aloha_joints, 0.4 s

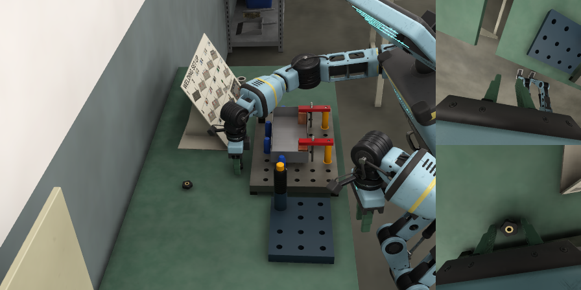R joints 112 13 -95 50 -89 82 -133, 653 -138 15, 0 0 -100, -18 -98 0, 53. L joints 133 77 -81 117 105 -110 42, 391 399 236, 1 0 -100, 0 -100 0, 31. Torso joints 406. Base. Camera 726 1316 1165, -1 -81 -59, -100 6 -7
[2.320, 1.350, -1.413, 2.039, 1.828, -1.923, 0.737, 0.29, 1.950, 0.230, -1.667, 0.878, -1.561, 1.429, -2.314, 0.48, 0.406, 0.000, 0.000, 0.000]

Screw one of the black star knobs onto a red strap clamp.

[2.319, 1.350, -1.413, 2.039, 1.828, -1.923, 0.737, 0.29, 1.952, 0.231, -1.666, 0.879, -1.560, 1.430, -2.314, 0.20, 0.406, 0.000, 0.000, 0.000]
